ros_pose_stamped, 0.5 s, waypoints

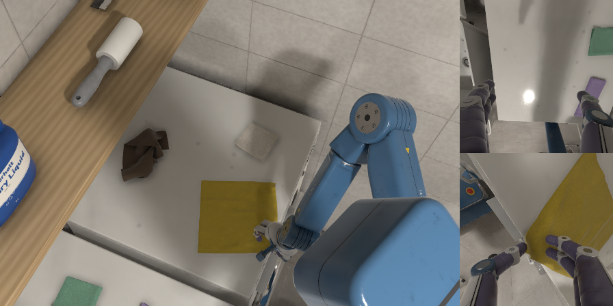R 386 -361 25, 30 -16 -94, 86 -39 34, 28, tips 0 -23 145, 12 22 146, -12 22 146. L 659 225 228, 0 0 -100, 0 -100 0, 126, tips 0 75 145, 12 -74 147, -12 -74 147. Camera 317 136 1320, 18 -47 -86, -92 -39 2
right_pose: {position: {x: 0.3860, y: -0.3611, z: 0.0254}, orientation: {x: 0.830, y: 0.531, z: 0.082, w: 0.150}}
right_gripper: {position: 0.0278}
right_thumb: {thumb_x: 0.0000, thumb_y: -0.0228, thumb_z: 0.1448}
right_index: {index_x: 0.0115, index_y: 0.0223, index_z: 0.1463}
right_middle: {middle_x: -0.0115, middle_y: 0.0220, middle_z: 0.1463}
left_pose: {position: {x: 0.6592, y: 0.2249, z: 0.2284}, orientation: {x: 1.000, y: 0.000, z: -0.002, w: 0.001}}
left_gripper: {position: 0.1261}
left_thumb: {thumb_x: 0.0000, thumb_y: 0.0751, thumb_z: 0.1454}
left_index: {index_x: 0.0115, index_y: -0.0741, index_z: 0.1465}
left_middle: {middle_x: -0.0115, middle_y: -0.0741, middle_z: 0.1465}

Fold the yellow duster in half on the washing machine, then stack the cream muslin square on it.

right_pose: {position: {x: 0.3908, y: -0.3632, z: 0.0247}, orientation: {x: 0.833, y: 0.533, z: 0.073, w: 0.131}}
right_gripper: {position: 0.0263}
right_thumb: {thumb_x: 0.0000, thumb_y: -0.0223, thumb_z: 0.1461}
right_index: {index_x: 0.0115, index_y: 0.0210, index_z: 0.1468}
right_middle: {middle_x: -0.0115, middle_y: 0.0205, middle_z: 0.1467}
left_pose: {position: {x: 0.6594, y: 0.2249, z: 0.2284}, orientation: {x: 1.000, y: 0.000, z: -0.001, w: 0.001}}
